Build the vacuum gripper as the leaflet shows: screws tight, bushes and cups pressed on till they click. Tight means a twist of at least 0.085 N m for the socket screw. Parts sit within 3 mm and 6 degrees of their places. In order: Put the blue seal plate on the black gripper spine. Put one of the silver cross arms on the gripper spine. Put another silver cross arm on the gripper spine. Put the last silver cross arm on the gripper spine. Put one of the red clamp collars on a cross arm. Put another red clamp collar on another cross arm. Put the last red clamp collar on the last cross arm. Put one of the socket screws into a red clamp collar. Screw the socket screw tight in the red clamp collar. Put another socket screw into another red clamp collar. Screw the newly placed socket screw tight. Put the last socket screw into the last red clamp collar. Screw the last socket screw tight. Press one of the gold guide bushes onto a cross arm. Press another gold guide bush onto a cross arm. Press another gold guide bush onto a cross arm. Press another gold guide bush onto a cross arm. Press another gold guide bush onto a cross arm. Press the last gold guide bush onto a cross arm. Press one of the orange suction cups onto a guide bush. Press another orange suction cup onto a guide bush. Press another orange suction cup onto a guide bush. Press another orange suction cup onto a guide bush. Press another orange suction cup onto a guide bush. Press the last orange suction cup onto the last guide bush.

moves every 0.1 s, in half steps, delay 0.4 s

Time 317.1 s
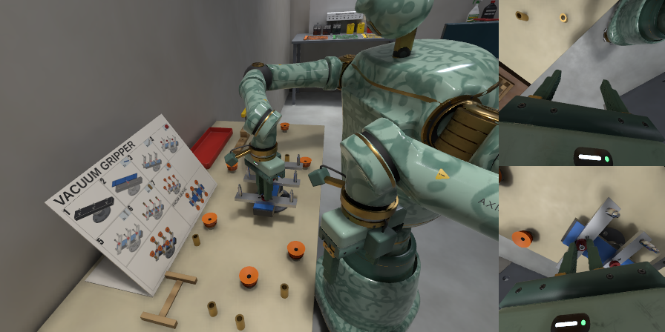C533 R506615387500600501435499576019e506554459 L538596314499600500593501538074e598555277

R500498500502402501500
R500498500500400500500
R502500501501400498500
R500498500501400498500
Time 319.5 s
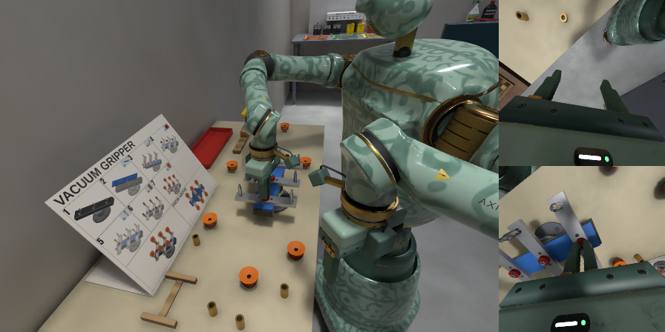C533 R506615387500600501444500417008e507547458 L538596314499600500593501538074e598555277

R500500500499602502500
R500500500499602502500
R500500500497602501500e497524503
R500500500497602501500
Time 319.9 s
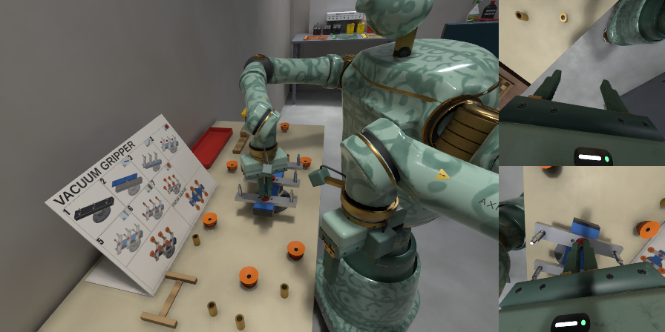C533 R506615387500600500402500482008e506549459 L538596314499600500593501538074e598555277

R500500500499602502500
R500500500499604502500
R500500500497604501500
R500500500497602501500
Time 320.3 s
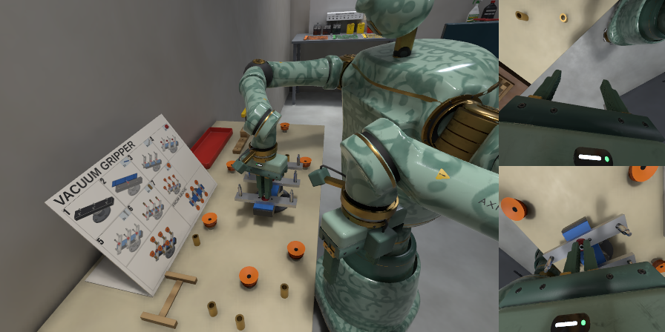C533 R506615387500600501418500557008e506553459 L538596314499600500593501538074e598555277

R500500500499602502500e500528500
R500500500499602502500
R500500500497602501500
R500500500497602501500
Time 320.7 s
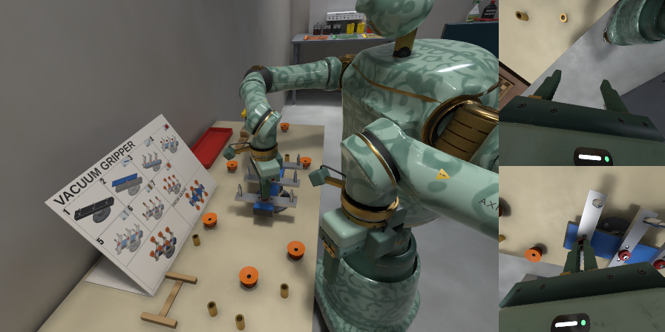C533 R506615387500600500484500599008e505558460 L538596314499600500593501538074e598555277

R500500500497602501500
R500500500497604501500
R500500500497604501500
R500500500497602501500
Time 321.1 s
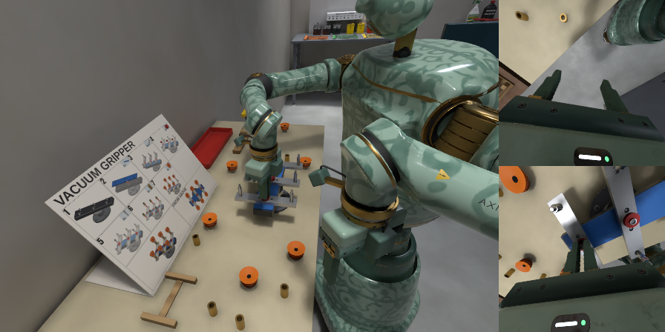C533 R506615387499600501559500581008e506563459 L538596314499600500593501538074e598555277

R500500500497602501500
R500500500497596501500e507532494
R500500500497558501500
R500500500500518500500
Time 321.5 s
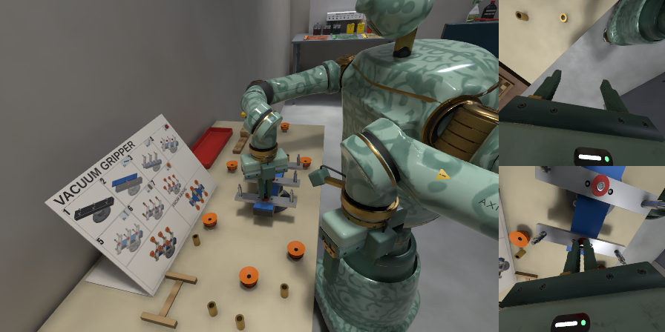C533 R506615387500600501599500514008e506569459 L538596314499600500593501538074e598555277

R500500500500502500500
hold
R500500500500500500511
hold
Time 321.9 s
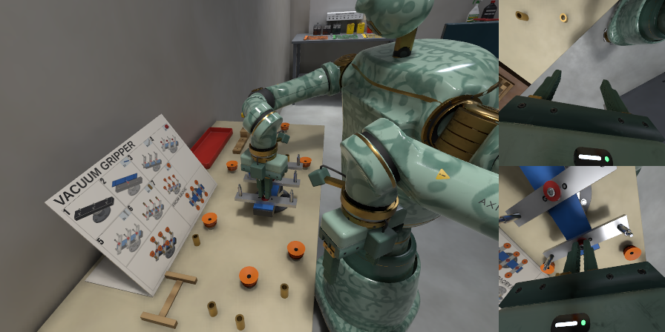C533 R506615387500600500588501452008e507574458 L538596314499600500593501538074e598555277

hold
hold
R502500501500496500500
R502498501500484500500
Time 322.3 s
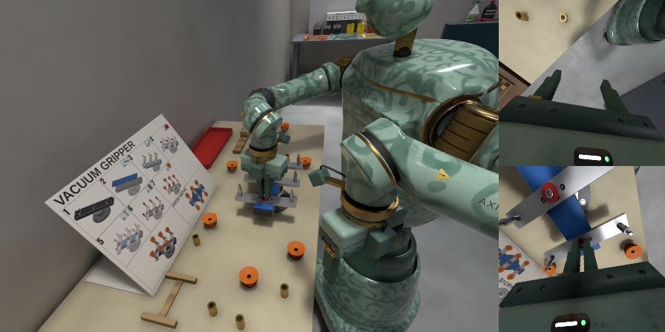C533 R506615387500600501587501451013e507574458 L538596314499600500593501538074e598555277

R502498501500466500500
R500498500500438500500
R500500500500412500500
R502498501501402498500
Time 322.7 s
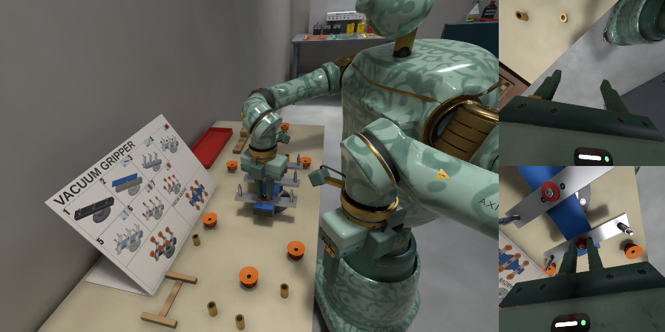C533 R506615387500600501588501452019e507574458 L538596314499600500593501538074e598555277

R502498501503400499500
R500498500502400501500
R500498500500400500500
R502498501501402498500
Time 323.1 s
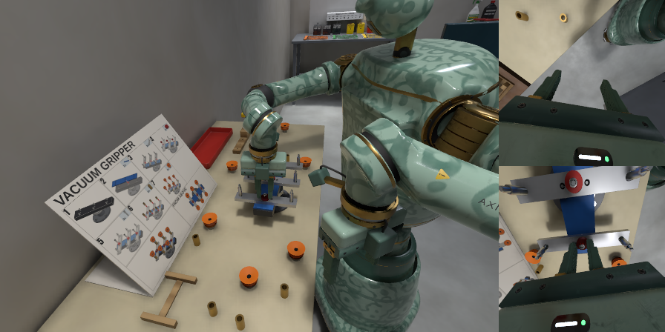C533 R506615387499600500600501495019e506571459 L538596314499600500593501538074e598555277

R502500501501402498500e499482502
R500500500500400500500
R499498502502400501500
R501498503502400501500
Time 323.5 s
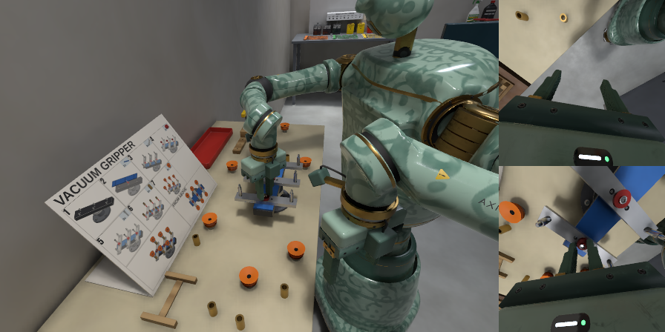C533 R506615387499600500575500567019e506564459 L538596314499600500593501538074e598555277

R502498501501400498500
R500498500501400498500
R500498500501400498500e501486498
R502500501500400500500
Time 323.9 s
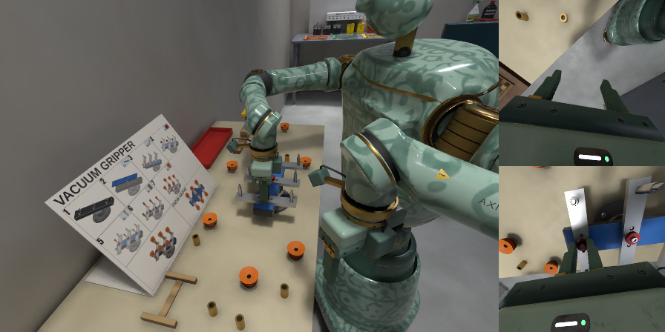C533 R506615387499600501507500600019e506559460 L538596314499600500593501538074e598555277

R502498501500402500500
R500498500502402501500
R500498500503400499500
R502500501501400498500
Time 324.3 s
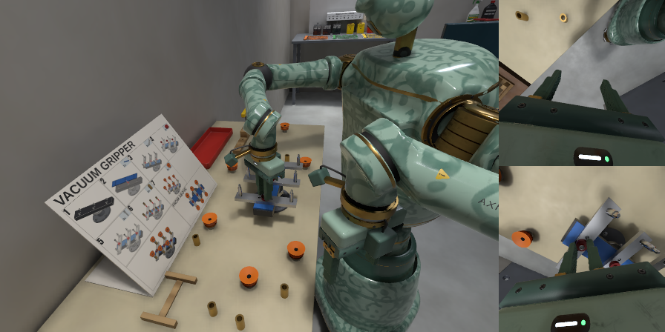C533 R506615387500600501435500576019e506555459 L538596314499600500593501538074e598555277

R502500501501400498500
R499498502500400500500
R500498500500400500500
R502498501503400499500
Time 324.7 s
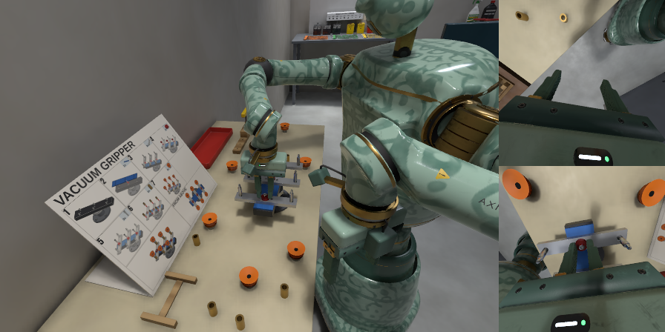C533 R506615387500600501400499510019e506550459 L538596314499600500593501538074e598555277

R500498500503400499500e501496496
R499498502500400500500
R499500502500408500500
R502500501500444500500
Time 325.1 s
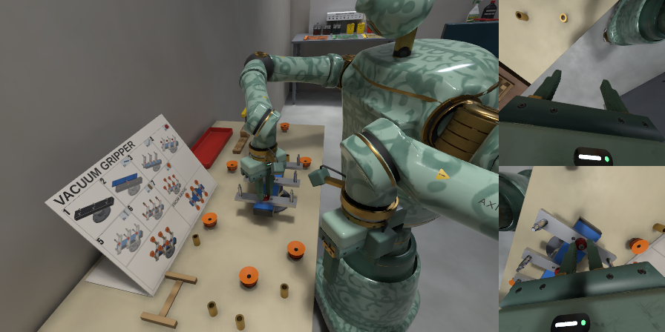C533 R506615387499600500422500438019e507547459 L538596314499600500593501538074e598555277

R503498499501482498500
hold
R500500500500500500500
R502500501500500500481
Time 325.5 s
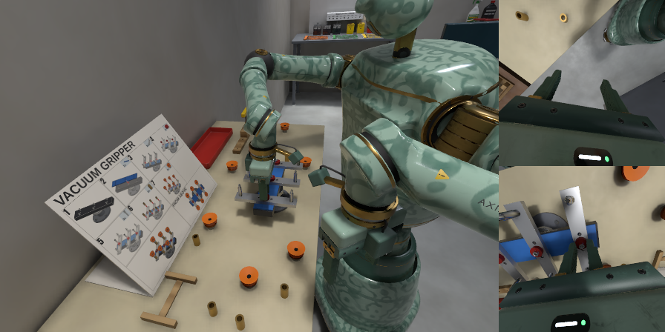C533 R506615387499600500486500401019e507545458 L538596314499600500593501538074e598555277

hold
hold
hold
R500498500499508502500
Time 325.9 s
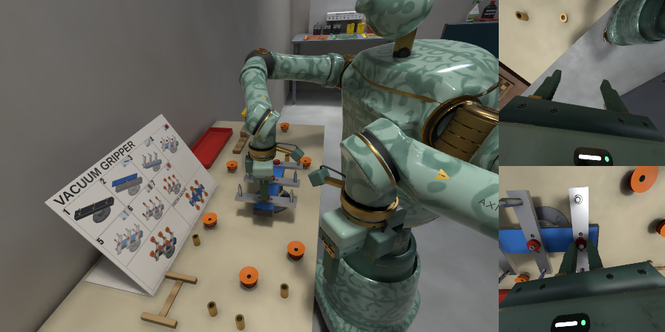C533 R506615387500600500494500400019e507545458 L538596314499600500593501538074e598555277

R500498500499544502500
R500500500499582502500
R500500500497600501500
R500500500497602501500
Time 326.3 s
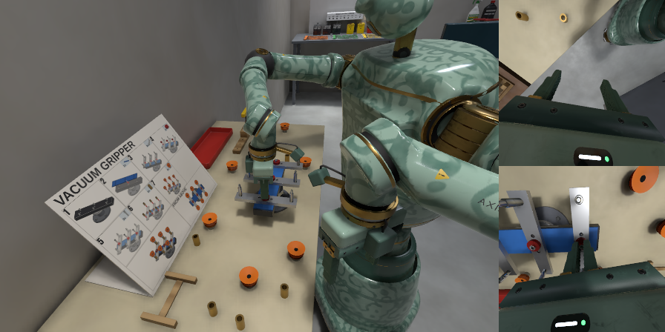C533 R506615387500600500494500400008e507545458 L538596314499600500593501538074e598555277

R500500500497602501500
R500500500497602501500
R500500500497602501500
R500500500497604501500
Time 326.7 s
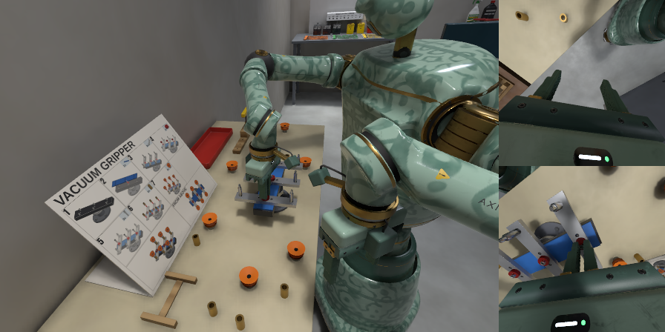C533 R506615387500600501444500417008e507546458 L538596314499600500593501538074e598555277

R500500500499604502500
R500500500499602502500e497522501
R500500500499602502500
R500500500497602501500
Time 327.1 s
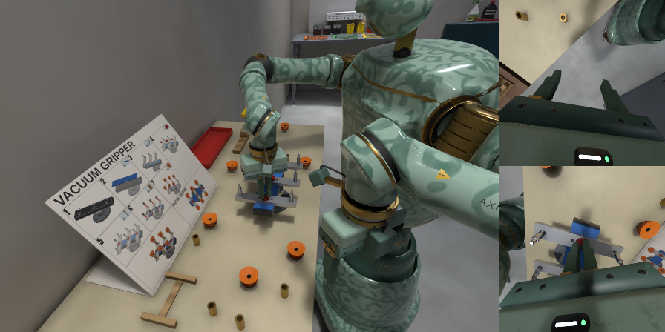C533 R506615387500600500402500481008e506549459 L538596314499600500593501538074e598555277

R500500500497604501500
R500500500499604502500
R500500500499602502500
R500500500497602501500
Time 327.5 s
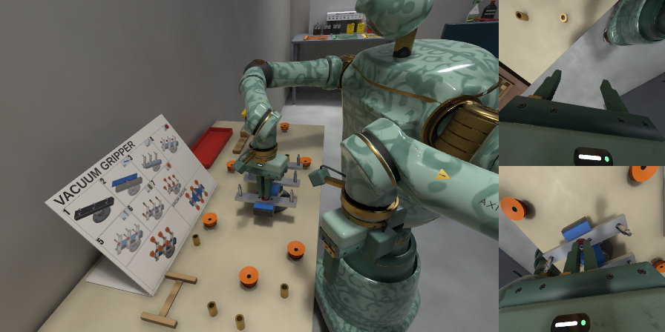C533 R506615387500600501418499557008e506553459 L538596314499600500593501538074e598555277

R500500500497602501500
R500500500497602501500e501530498
R500500500497604501500
R500500500497604501500
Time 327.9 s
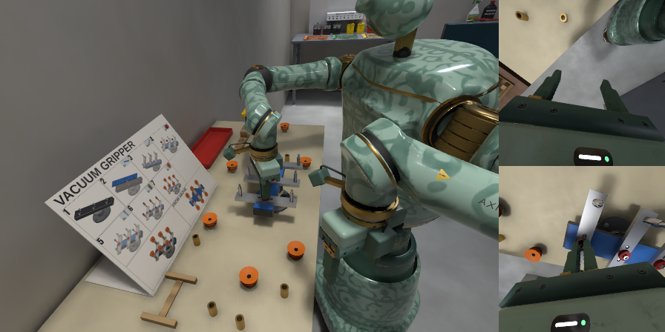C533 R506615387500600501484499599008e505557460 L538596314499600500593501538074e598555277

R500500500498602499500
R500500500498602499500
R500500500497602501500
R500500500499602502500
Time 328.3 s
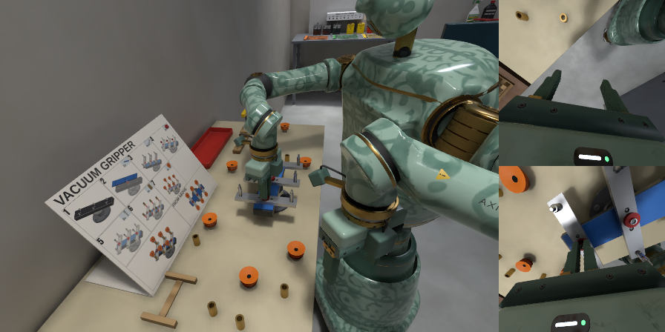C533 R506615387499600500559500581008e506563460 L538596314499600500593501538074e598555277

R500500500499602502500
R500500500497596501500
R500500500497558501500
R500500500498518499500
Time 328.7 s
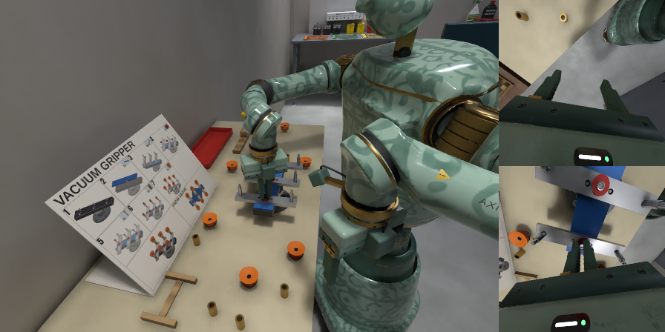C533 R506615387500600500599500514008e506569459 L538596314499600500593501538074e598555277

R500500500500502500500
hold
R500500500500500500511
hold
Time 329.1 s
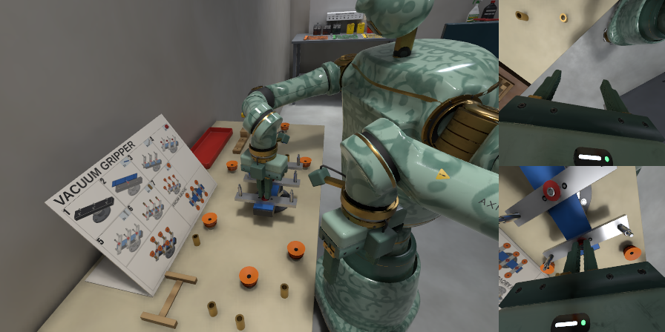C533 R506615387500600501588501452008e507573458 L538596314499600500593501538074e598555277

R502500501
hold
R502500501500496500500
R502500501500484500500
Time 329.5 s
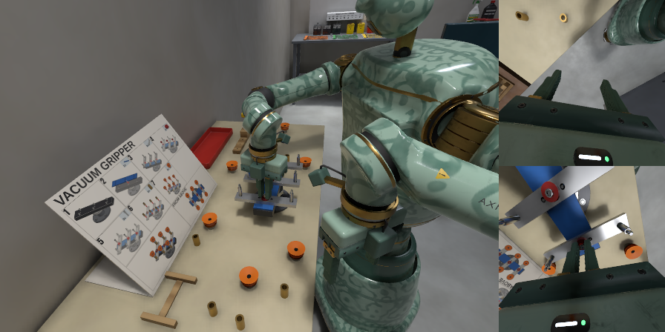C533 R506615387500600500587500451019e507573458 L538596314499600500593501538074e598555277

R502498501500466500500e499500502
R500498500500438500500
R500500500502414501500
R500498500502402501500
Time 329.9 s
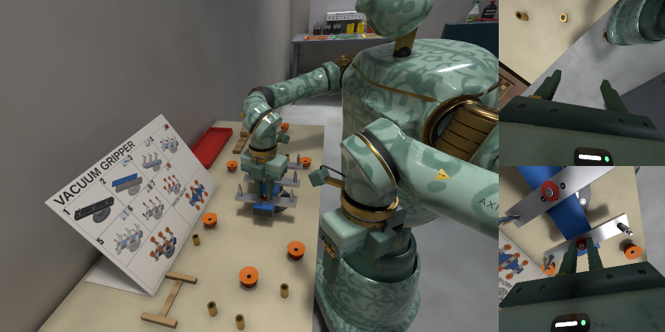C533 R506615387500600500588500453019e507573458 L538596314499600500593501538074e598555277

R502498501501400498500
R501500503501400498500
R499498502500400500500
R500498500502400501500
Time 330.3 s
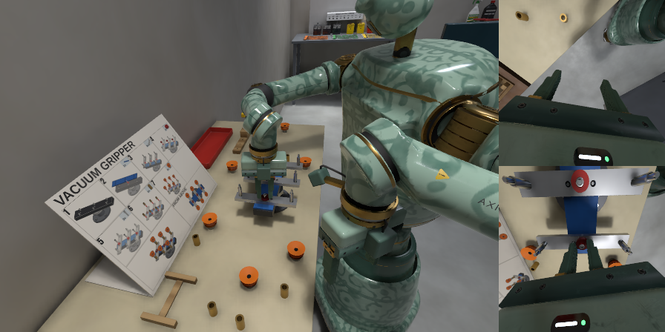C533 R506615387499600501600501504019e506571459 L538596314499600500593501538074e598555277

R500500500502400501500
R500498500501400498500
R502498501501402498500
R502500501500402500500e500484500
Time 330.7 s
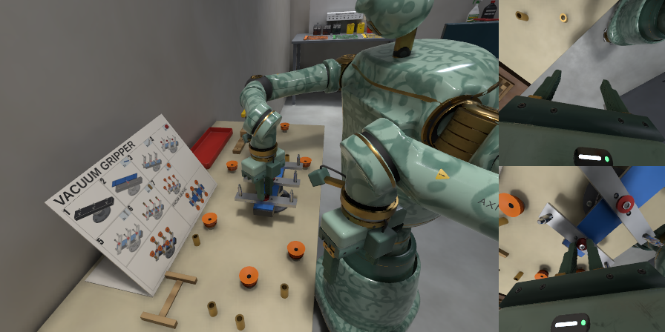C533 R506615387500600500568500573019e506564460 L538596314499600500593501538074e598555277

R500498500500400500500
R499498502502400501500
R500498500502400501500
R502500501501400498500
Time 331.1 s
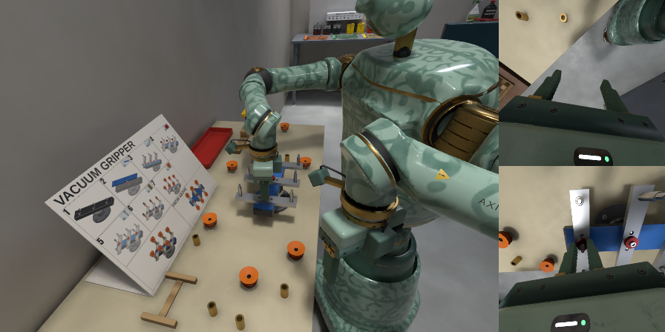C533 R506615387500600500498500600019e505558460 L538596314499600500593501538074e598555277

R502498501501400498500
R500498500501400498500
R500500500501400498500
R502498501500400500500e501490496
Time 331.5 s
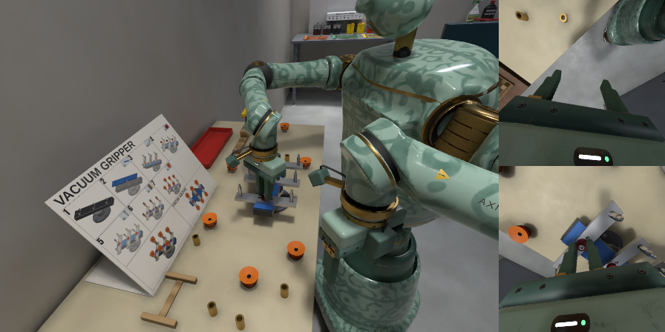C533 R506615387499600500428499570019e506554459 L538596314499600500593501538074e598555277

R502498501500400500500
R502500501502400501500
R500500500502400501500
R500498500501402498500
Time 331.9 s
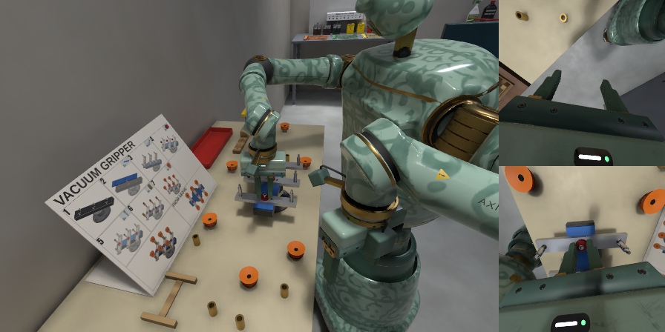C533 R506615387500600500400500500019e506550459 L538596314499600500593501538074e598555277

R500498500501402498500
R499498502502400501500
R502498501502406501500
R502500501501442498500
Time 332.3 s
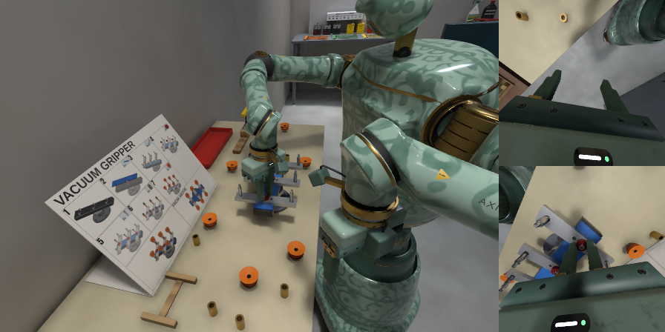C533 R506615387499600500429500430019e507547458 L538596314499600500593501538074e598555277

hold
hold
hold
R502498501500500500481
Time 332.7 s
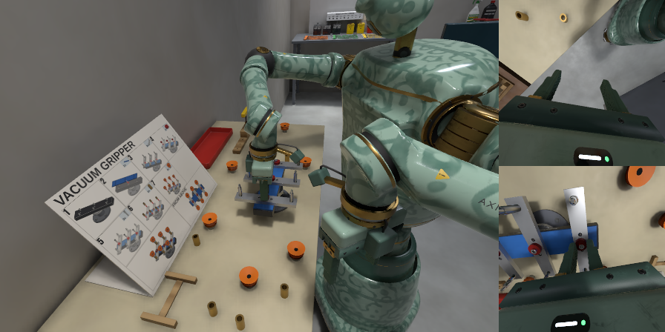C533 R506615387499600500491500400019e508544458 L538596314499600500593501538074e598555277

hold
hold
hold
R500498500499508502500
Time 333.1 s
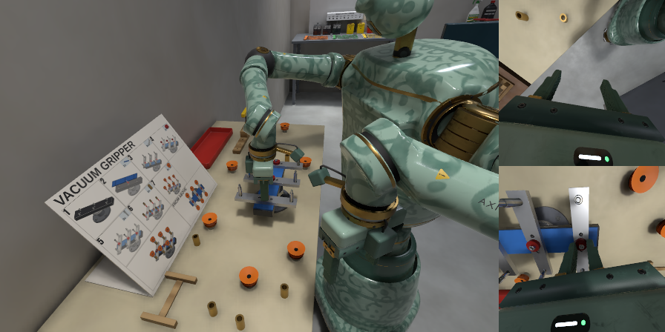C533 R506615387500600500494500400019e508544458 L538596314499600500593501538074e598555277

R500498500499544502500
R500498500499584502500e496516505
R500498500499600502500
R500500500497602501500
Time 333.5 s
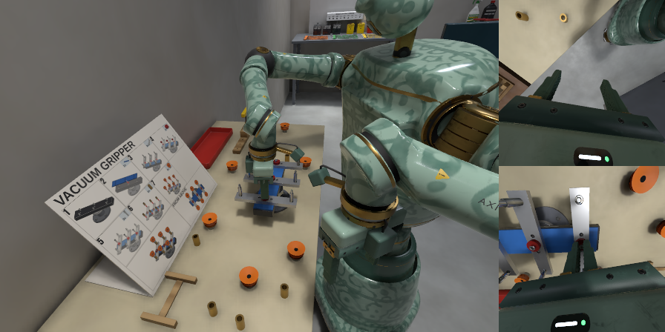C533 R506615387500600500493500400008e508544458 L538596314499600500593501538074e598555277

R500500500497602501500
R500500500497602501500
R500500500497604501500
R500500500497604501500
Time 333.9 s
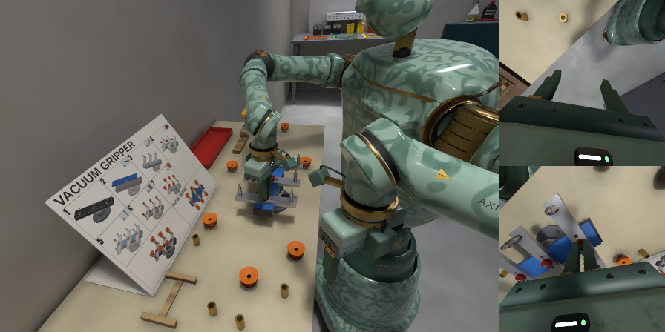C533 R506615387500600501436500423008e507546458 L538596314499600500593501538074e598555277

R500500500499602502500
R500500500499602502500
R500500500497604501500
R500500500497604501500
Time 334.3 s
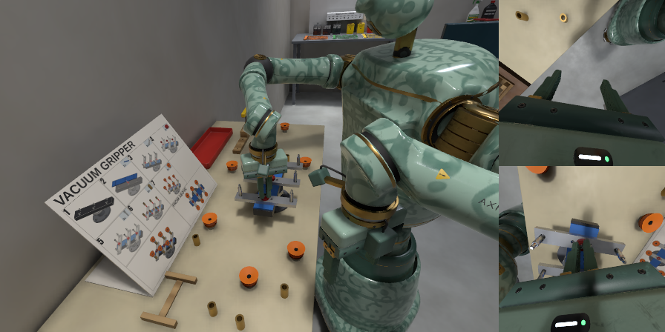C533 R506615387500600500400500492008e506549459 L538596314499600500593501538074e598555277

R500500500499602502500e498524499
R500500500499604502500
R500500500498604499500
R502500501498604499500
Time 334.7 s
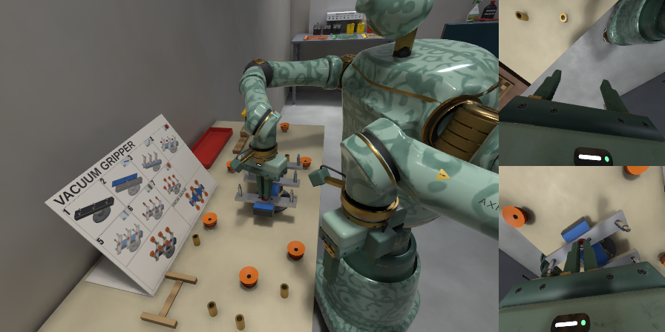C533 R506615387500600500424500565008e506552459 L538596314499600500593501538074e598555277

R502500501500604500500
R503500499499602502500
R503500499497604501500
R503502499497604501500
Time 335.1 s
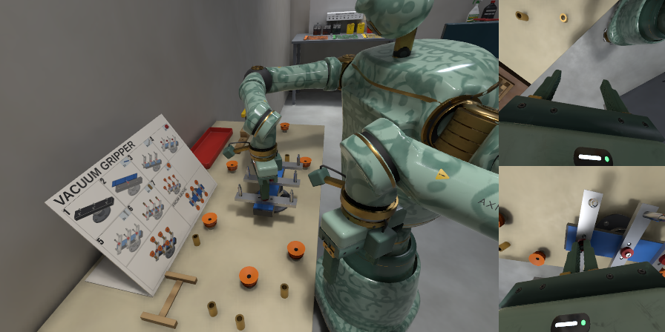C533 R506615387500600500493500600009e505557460 L538596314499600500593501538074e598555277

R501502498498604499500e503536499
R501502498498604499500
R501502498497602501500
R501502498499602502500
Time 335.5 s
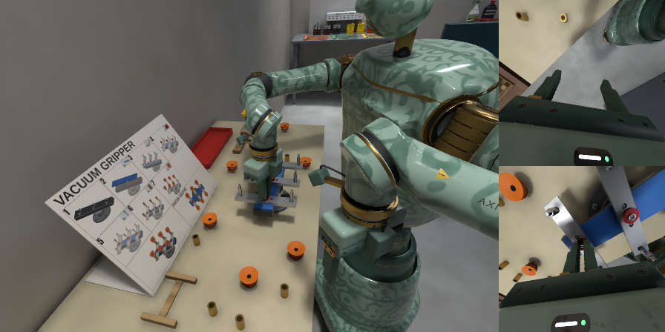C533 R506615387499600500567500575009e505562460 L538596314499600500593501538074e598555277

R500502500500604500500
R500502500498598499500
R500502500497560501500
hold
